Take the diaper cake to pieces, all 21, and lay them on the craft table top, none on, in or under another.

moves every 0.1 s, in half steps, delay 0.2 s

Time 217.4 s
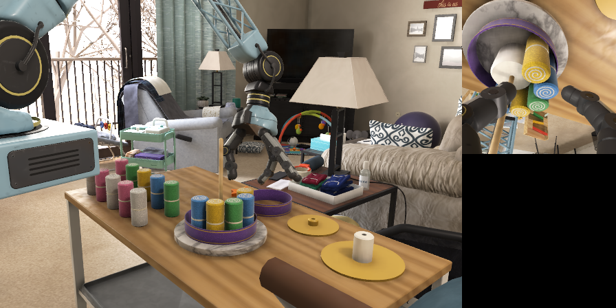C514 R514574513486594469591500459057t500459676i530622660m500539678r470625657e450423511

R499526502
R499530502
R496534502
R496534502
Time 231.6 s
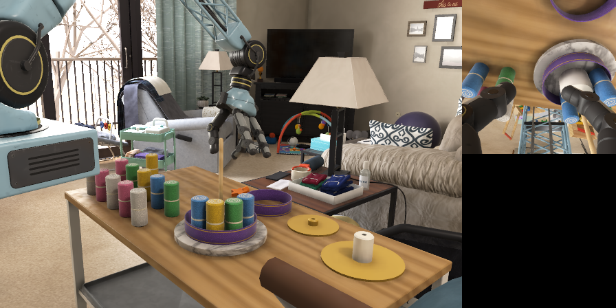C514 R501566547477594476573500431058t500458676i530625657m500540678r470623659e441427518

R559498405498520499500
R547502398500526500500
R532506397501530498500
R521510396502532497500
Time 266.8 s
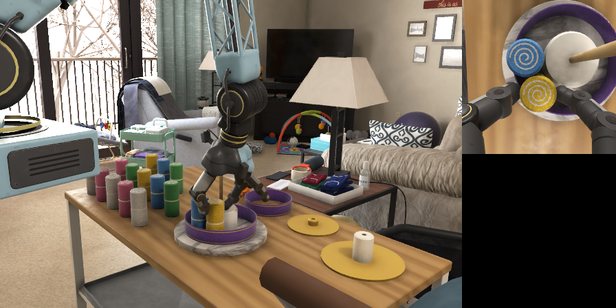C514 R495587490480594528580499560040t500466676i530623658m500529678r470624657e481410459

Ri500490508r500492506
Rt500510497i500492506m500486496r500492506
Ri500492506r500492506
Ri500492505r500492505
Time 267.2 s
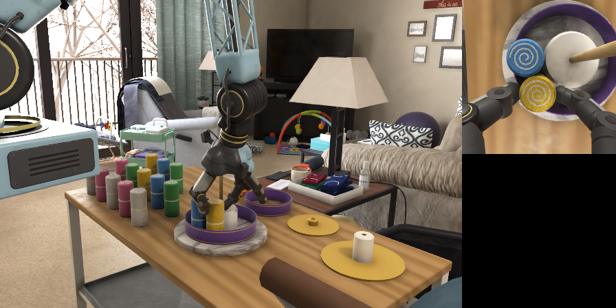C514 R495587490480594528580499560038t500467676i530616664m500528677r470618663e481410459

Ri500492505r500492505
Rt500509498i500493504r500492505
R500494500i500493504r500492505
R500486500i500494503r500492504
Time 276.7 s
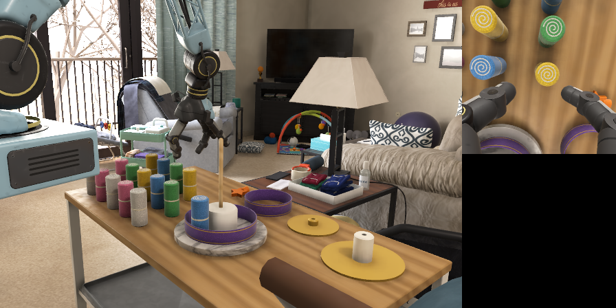C514 R471572568483596523573497568058t500458675i530624657m500539678r470624657e449410496

R488490432487466481500
R490488431487466481500
R489488430487466481500
R489488430487466481500
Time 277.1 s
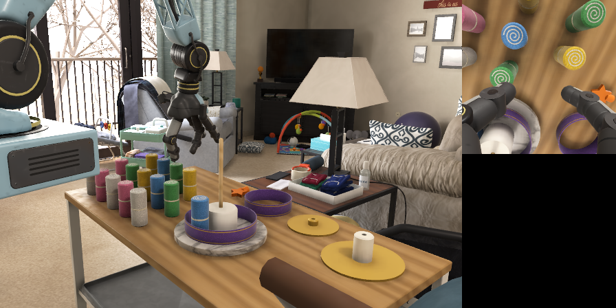C514 R469569553493599512553494585058t500458675i530624657m500539678r470624657e441404492

R489488430488466479500
R488488432488466479500
R487490429487468481500
R496492428488468482500
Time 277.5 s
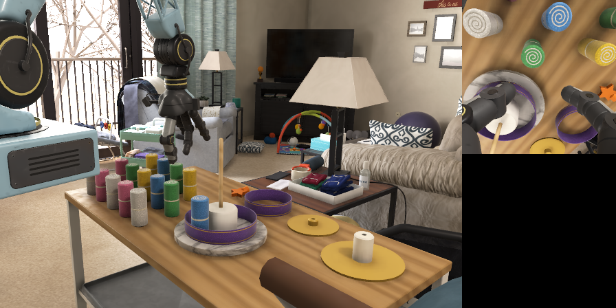C514 R467566539504600505531494595058t500458675i530624657m500539678r470624657e431398488

R505496425490470483500
R523504420492474484500
R537510415495478486500
R549514412497480490500
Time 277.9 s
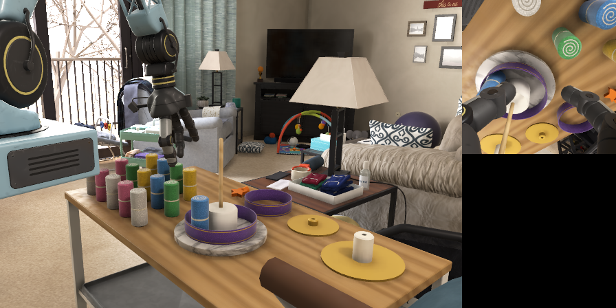C514 R467565524515599501510498600058t500458675i530624657m500539678r470624657e421394484

R556514409499482492500
R557516415497486493500
R550518428497488493500
R535522449499492494500
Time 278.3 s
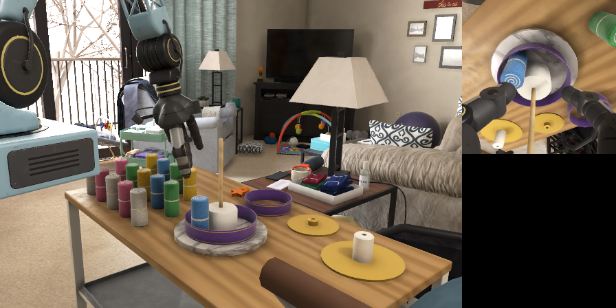C514 R477567507522598502496499600058t500458675i530624657m500539678r470624657e424393481

R522528469
R509528487498498499500
R505522496
R501512498
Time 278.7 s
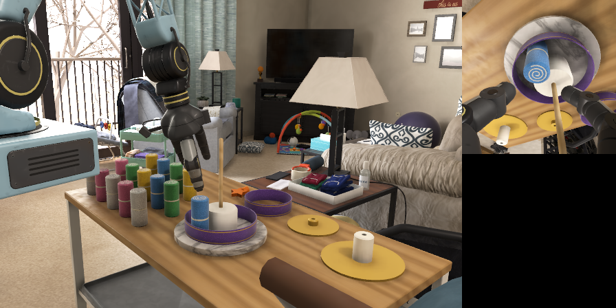C514 R483572497524597503491500600058t500458675i530624657m500539678r470624657e431395482

hold
hold
hold
R499510502
R500522503
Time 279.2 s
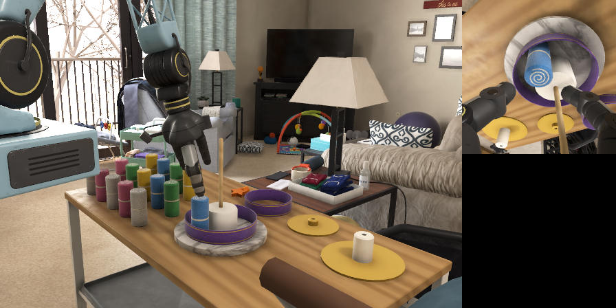C514 R484574497524597502490500600058t500458675i530624657m500539678r470624657e433397485

R502536501
R503542500
R501540498
R501534498
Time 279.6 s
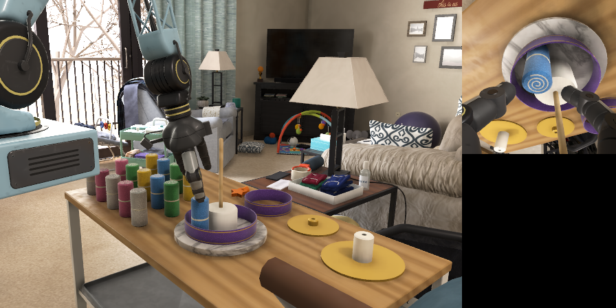C514 R484579497524597502490500600058t500458675i530624657m500539678r470624657e434400489

R501524498
R501516498
hold
R499502502
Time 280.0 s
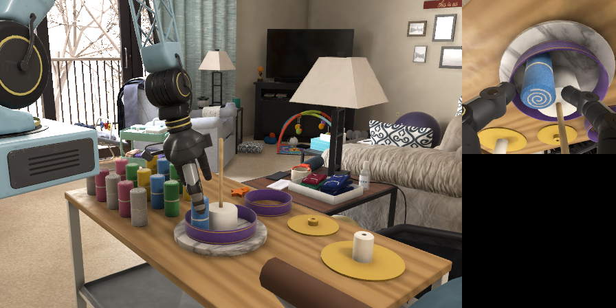C514 R484586497524597502490500600058t500458675i530624657m500539678r470624657e438406497

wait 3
Rt500503500m500497500
Rt500504500m500495500
Rt500504500
Rt500504500m500495500
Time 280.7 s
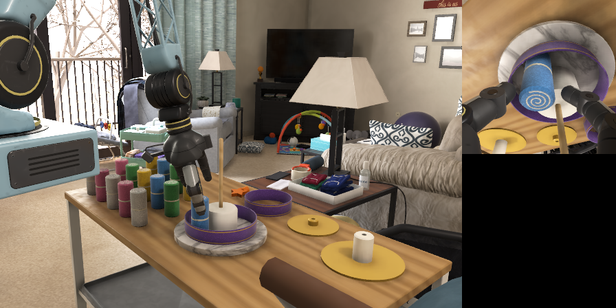C514 R484586497524597502490500600057t500458675i530624657m500539678r470624657e439407498

Rt500504500m500495500
Rt500504500m500495500
Rt500504500m500496500
Rt500504500m500496500
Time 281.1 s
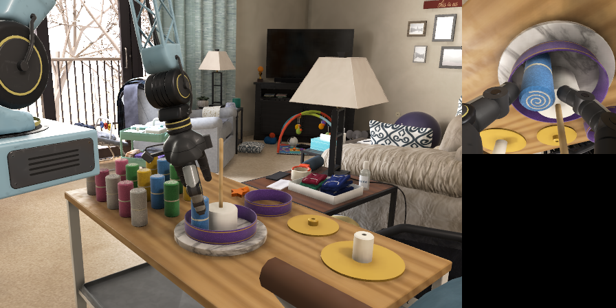C514 R484586497524597502490500600047t500463676i530624657m500533678r470624657e439407498

Rt500501500m500495500
Rt500502500m500496499
Rt500505499i500497502m500491498r500496503
Rt500510498i500493506m500487496r500493506
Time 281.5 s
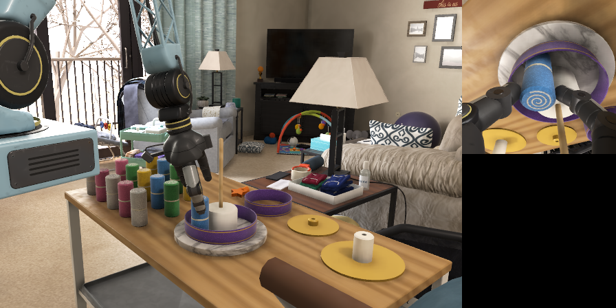C514 R484586497524597502490500600040t500465676i530624657m500529678r470624657e439407498

Ri500492506m500487496r500493506
Rt500511497i500492506m500486495r500492506
Ri500492506r500492506
Ri500492505m500485496r500492506
Ri500492505r500492505
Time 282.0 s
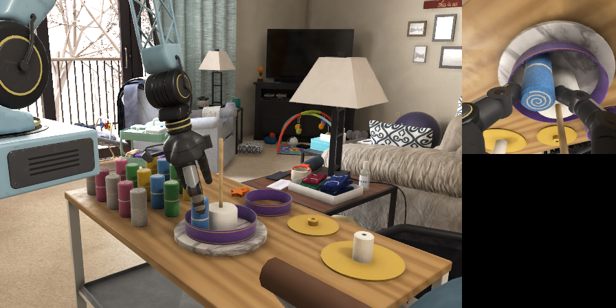C514 R484586497524597502490500600038t500467676i530616664m500528678r470617664e439407498

Ri500492505r500492505
R501494498i500492505r500494504
R501486498i500492505r500493504
R501474498
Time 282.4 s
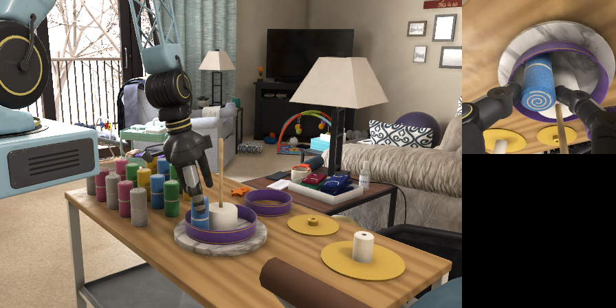C514 R484586497524597502490500600038t500467676i530606670m500528678r470606671e439407498

R500464500i500496502r500498501
R500452500r500498501
R501442498
R500432497i500498500
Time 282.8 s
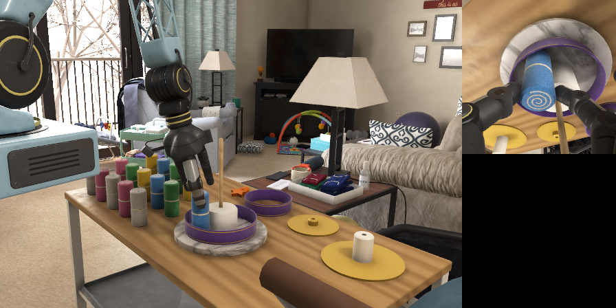C514 R484582497524597502490500600038t500467676i530599675m500528678r470600674e437403493

R498424499
R495418506i500498501r500499500
R491420516500502500500
R480442538500506500500
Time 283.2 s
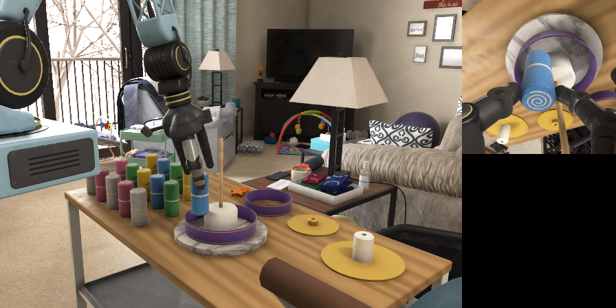C514 R484569497524597502490500600038t500467676i530596676m500528678r470599675e430393479

R468468561500510500500r500497501e448494504
R461488581498514499500e450508538
R461496588498514499500e458516548
R476498591500514500500e472520549
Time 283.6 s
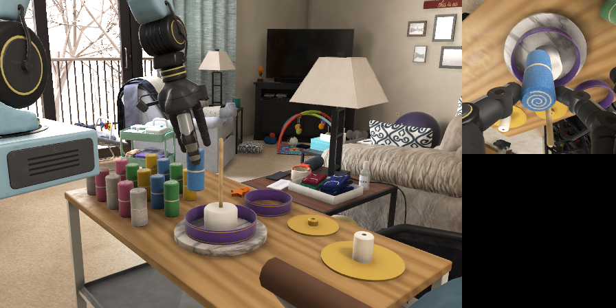C514 R480557503524597502494499600038t500467675i530595676m500528678r470597675e421387469

R495498593502516501500
R510496599502516501500
R517496599500516500500
R519496600500514500500
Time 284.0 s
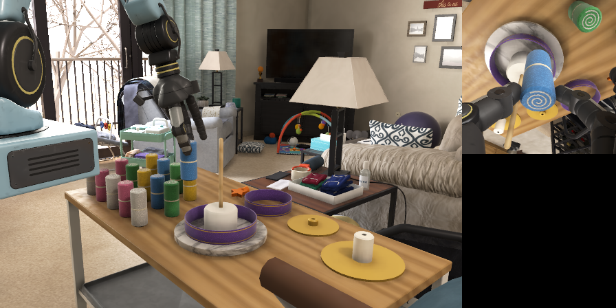C514 R475556519525597499503500600038t500467675i530595677m500528678r470595676e414391479

R518498602500514500500
R519498600502514501500
R521500597503514500500
R520514581503512500500
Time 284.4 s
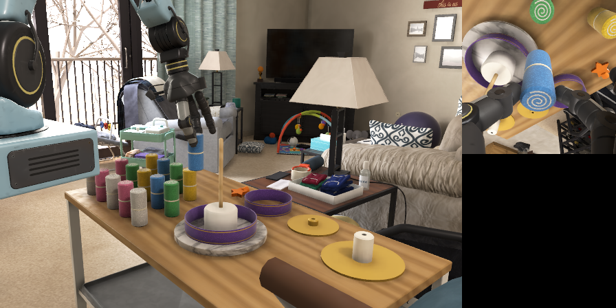C514 R479555541524597496515501599038t500467675i530595677m500528678r470595676e414397491

R515534561501510498500
R510562534
R507584515
R502592501
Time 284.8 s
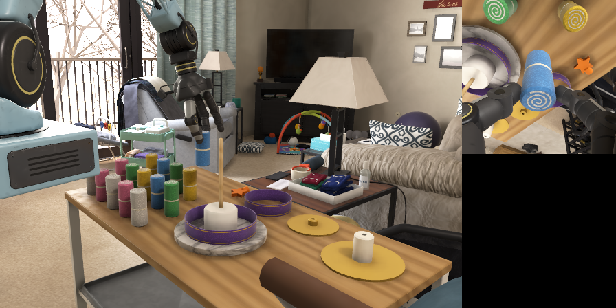C514 R482558558524597494524501597038t500467675i530595677m500528678r470595676e416406502

R501588498
R498576499
R500564500502500501500
R502550501
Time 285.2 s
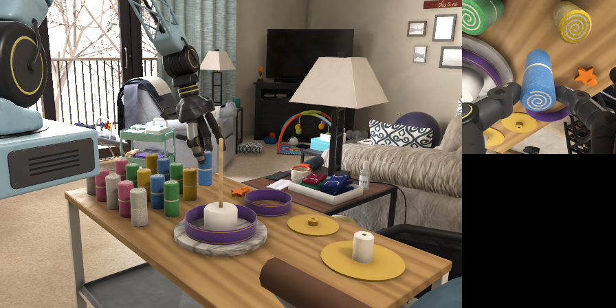C514 R483575560524597493525501597038t500467675i530595677m500528678r470595676e419416513

R503538500
R500528497
R498516499
R501508498
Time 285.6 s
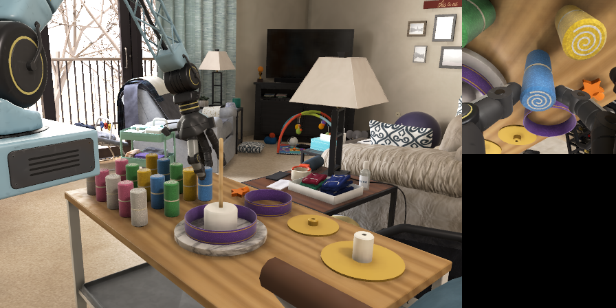C514 R484586560524597493525501597038t500467675i530595677m500528678r470595676e421423519

R500502500
hold
hold
hold
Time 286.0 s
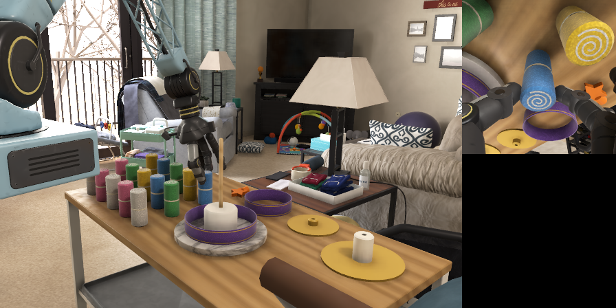C514 R483589560524597494525500597038t500467675i530595677m500528678r470595676e422424520

R500502500
R500504500
R498506499
R498506499
R500508500
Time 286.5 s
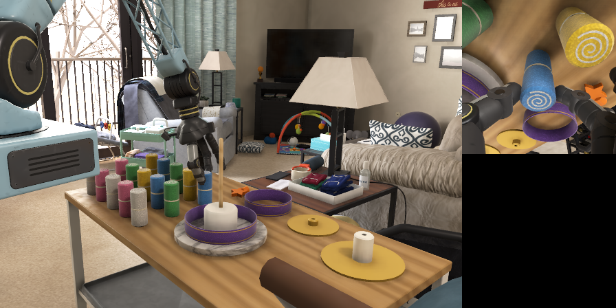C514 R483589560524597494525500597038t500467675i530595677m500528678r470595676e422424520

R500508500
R500508500
R500506500
R500498500
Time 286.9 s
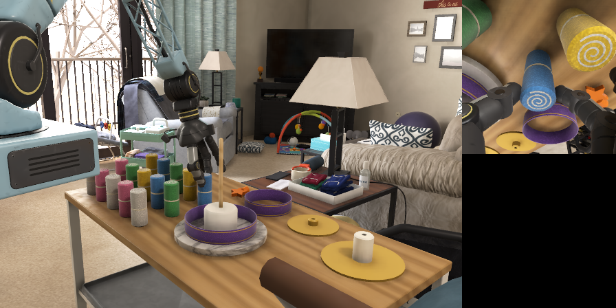C514 R483591560524597494525500597038t500467675i530595677m500528678r470595676e422426521

hold
hold
hold
hold
hold
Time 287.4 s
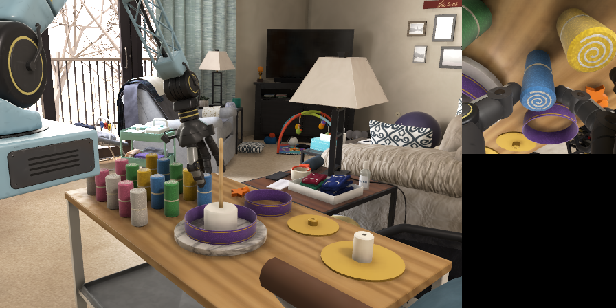C514 R483591560524597494525500597038t500467675i530595677m500528678r470595676e422426521

R501500498t500508498m500487496r500499500
Rt500503499m500494498
Rt500499500m500500501r500501500
Rm500501500r500501500
Rt500499500
Rm500501500
Rt500498500m500502500
Rt500494500i500507497m500508500r500507497
Rt500491500i500517491m500510499r500517491
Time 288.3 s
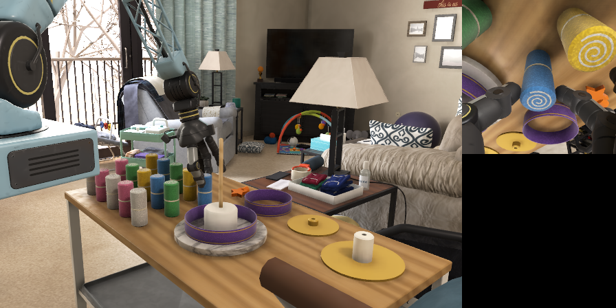C514 R483591560524597494525500597042t500465676i530595677m500530678r470596676e422426521

Rt500493500i500521487m500507499r500517490
Rt500497500i500518488m500503500r500514490
Ri500513489r500511491
Ri500509493r500511491
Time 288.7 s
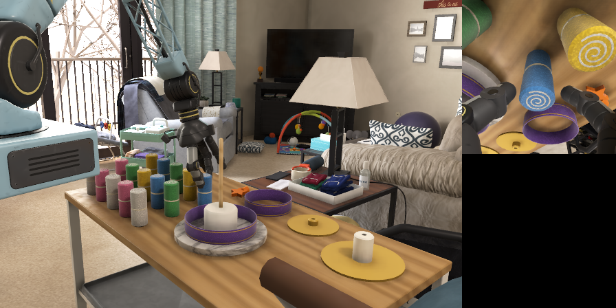C514 R483591560524597494525500597058t500458676i530612667m500539678r470611668e422426521

Ri500506495
Rr500505496
hold
hold
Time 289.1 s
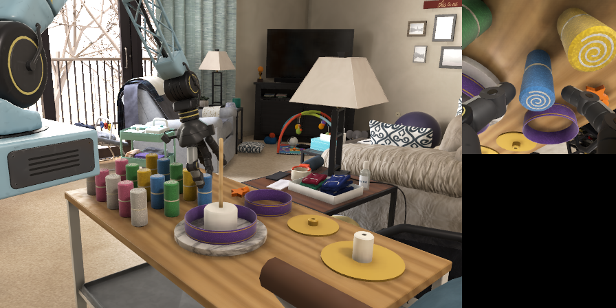C514 R483591560524597494525500597058t500458675i530625657m500539678r470623658e422426521

R500486500t500502500m500497500
R500472500t500506500m500494500
R500452500t500509500m500491500
R498444499t500511500m500489500
R502434497500504500500t500511500m500488500
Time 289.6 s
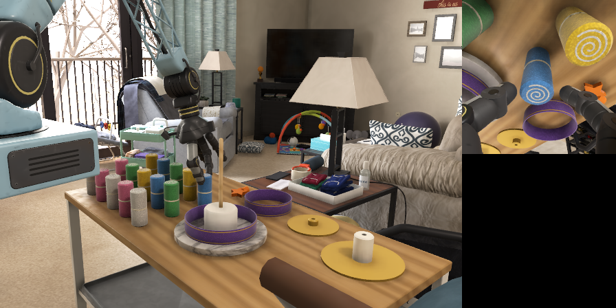C514 R483587560524597494525500597052t500461676i530625657m500536678r470624657e422424520

R510434493500510500500t500511500m500490500
R525448486502520501500t500504500m500495500
R535468483500528503500t500504500m500497500
R542486479502534504500t500501500m500498499
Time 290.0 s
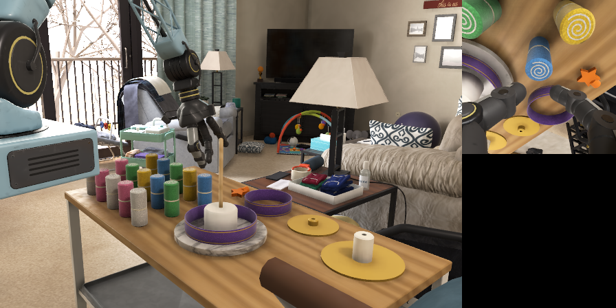C514 R484574559523597494529499596027t500473676i530625657m500523678r470624657e420416513

R542494479502536504500t500504499i500498501m500493498r500498502
R545496476503538502500t500502500i500500499m500499500r500501500
R545496476503538502500t500501500i500501499m500498500r500501500
R544496477503538502500t500504499i500498502m500494498r500497503
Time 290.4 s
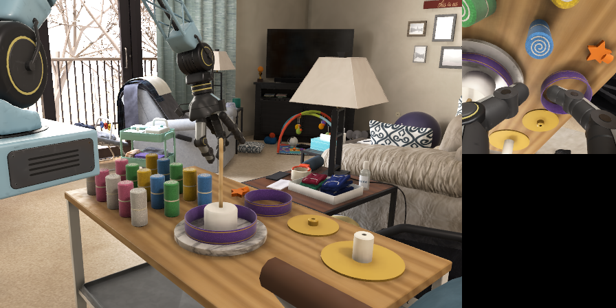C514 R492571555519598490550499586020t500475675i530623658m500519677r470624658e424415511

R544494477502538504500t500501501i500501500m500502501r500500499
R544496477502538504500m500503501r500501499
R545496476503538502500
R543498474503538502500
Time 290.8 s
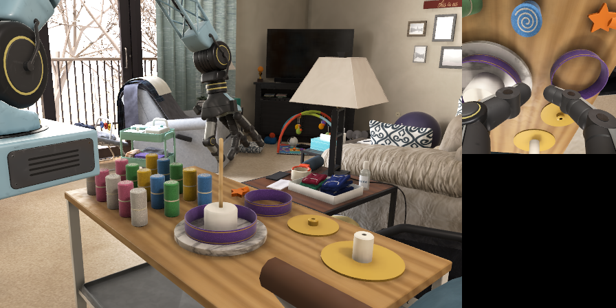C514 R501570550514598488572498570016t500478675i530624658m500517677r470623659e429416511

R543496474503538502500
R544496473502538504500
R544496473503538502500
R541498470503538502500
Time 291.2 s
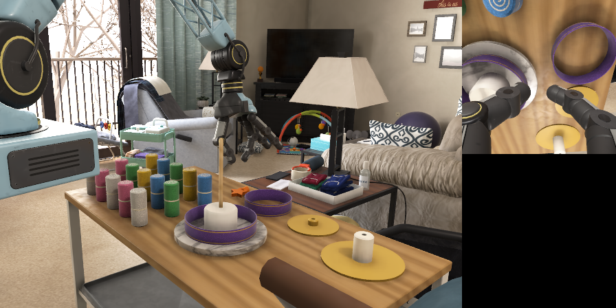C514 R509570545509599487588499548020t500477676i530625657m500520678r470625657e435418511

R537502465505536504500e530508497
R535504459505536506500
R531506453506538505500
R526508450506538505500
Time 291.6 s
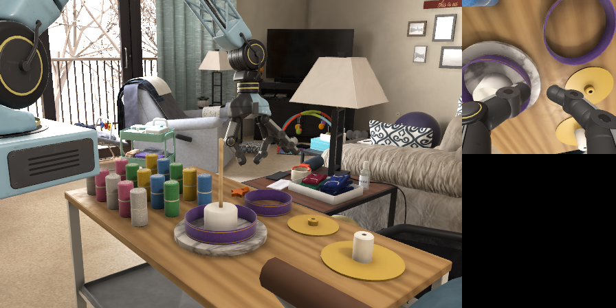C514 R517570539503599488597500524020t500477676i530625657m500520678r470625657e441420511

R523510448508538506500
R524510446508536506500
R525510444508536506500
R524508443508536506500
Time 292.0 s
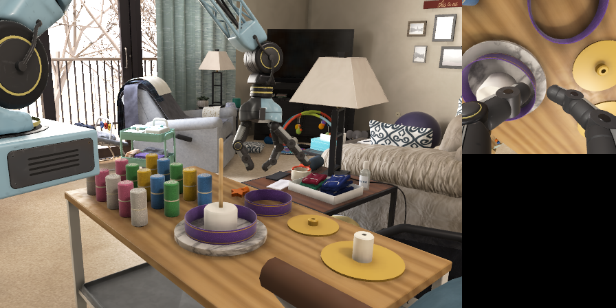C514 R523572529497600492600503498020t500477676i530625657m500520678r470625657e448420508

R525508444508538506500
R527508443508538506500
R524510443507536507500
R521512444507536507500
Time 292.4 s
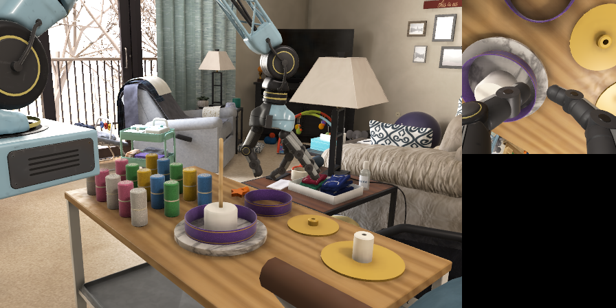C514 R528574518492600499596508473020t500477676i530625657m500520678r470625657e456419502

R515512445506536505500
R499516443506536505500e525498476
R478520442506534505500
R455530440506532505500
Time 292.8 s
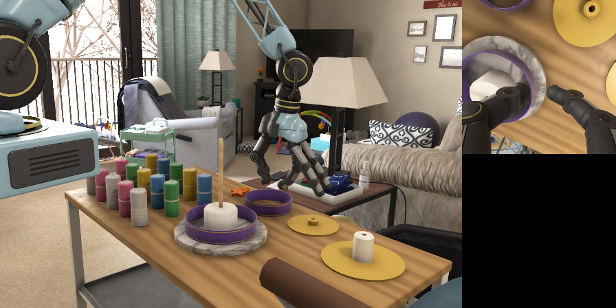C514 R531576507488599507586514450020t500477676i530625657m500520678r470625657e465419496

R439534438505530504500
R432536441504528505500
R438532450502524504500
R454534464500516503500
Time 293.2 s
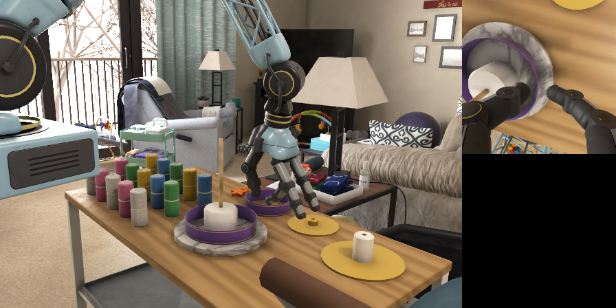C514 R524581497487598513574518435020t500477676i530625657m500520678r470625657e468417490

R472534477502510501500
R487530491
R497522498
R499512502
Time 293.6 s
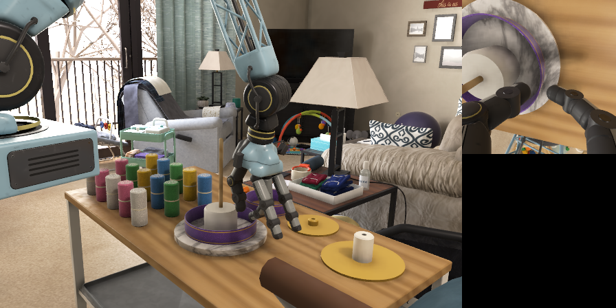C514 R513589489487598516564521426020t500477676i530625657m500520678r470625657e472416485

hold
hold
hold
hold
R500508500
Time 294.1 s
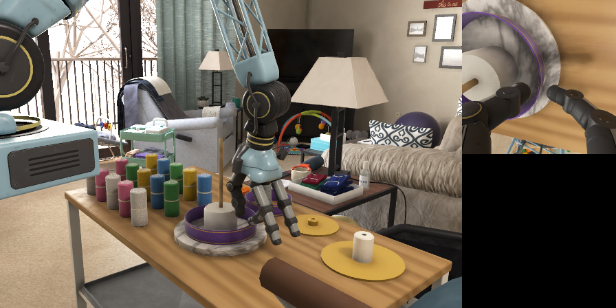C514 R513591489487598516564521426020t500477676i530625657m500520678r470625657e475418485

R501516498
R501524498
R498524499
R497524500
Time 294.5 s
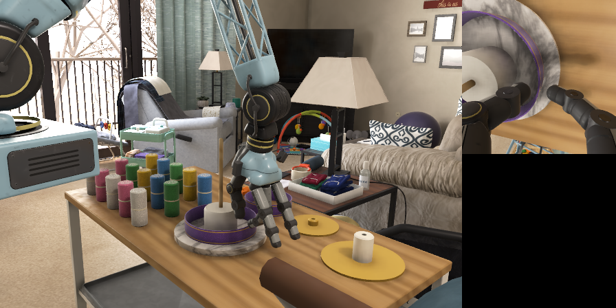C514 R513593489487598516564521426020t500477676i530625657m500520678r470625657e476419485

R497522500
R500518500
R501512498500500500500e506512509
R500506500e501508508
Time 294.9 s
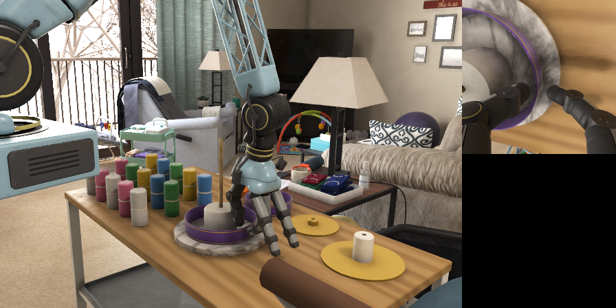C514 R513598489487598516564521426020t500477676i530625657m500520678r470625657e479422486

hold
hold
hold
hold
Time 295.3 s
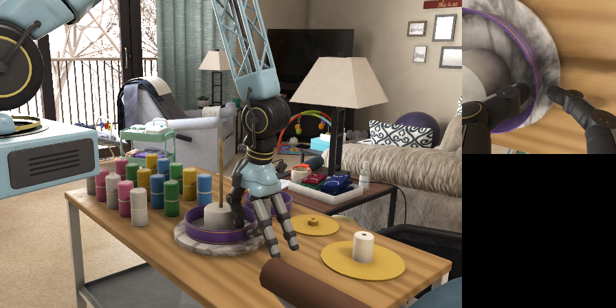C514 R513599489487598516564521426020t500477676i530625657m500520678r470625657e480424487

R500502500
R500506500
R500508500
R500508500
R500506500
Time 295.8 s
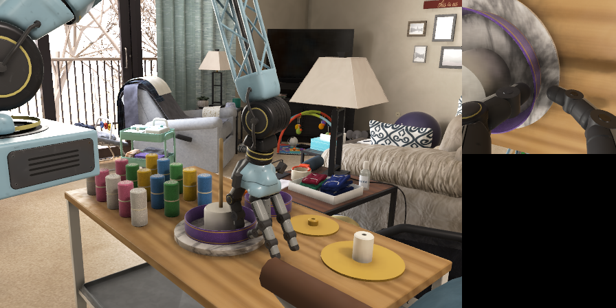C514 R513600489487598516564521426020t500477676i530625657m500520678r470625657e481424487

R499506502
R499508502
R500508500
hold
